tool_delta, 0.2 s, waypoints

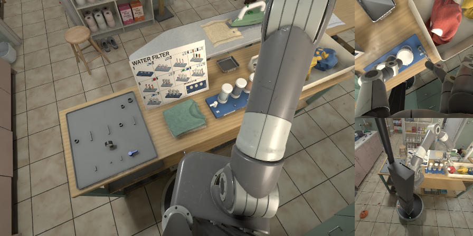R 460 673 609, 9 99 11, 98 -7 -20, 58, tips 0 -42 176, 30 122 159, 0 40 178, -30 119 162. Base. Head 12 64. Camera 890, 0 90 44, 100 0 0

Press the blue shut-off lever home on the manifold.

R460453491504499468502t500499500i500502498m500501500r500505495 B500500500
